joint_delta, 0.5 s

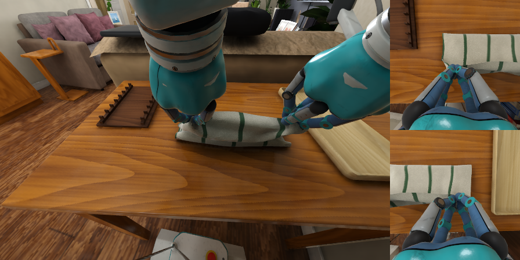R joints 105 40 -112 137 -129 68 80, 356 -119 102, 44 4 -90, -56 -77 -31, 2, tips 0 -5 124, 9 0 127, 0 10 126, -6 0 128. L joints 127 14 -119 127 -112 53 106, 336 51 101, 44 5 -90, 71 -64 31, 0, tips 0 5 125, 5 0 127, 0 -7 125, -10 0 127. Torso joints 387. Base. Head 10 45. Camera 157 14 241, 70 12 -71, 17 -98 0

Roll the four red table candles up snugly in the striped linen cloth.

R424456468480417524539498t500507497i487500493m500486493r513500494 L405457492475431549544500t500486492i480500489m500519488r523500487
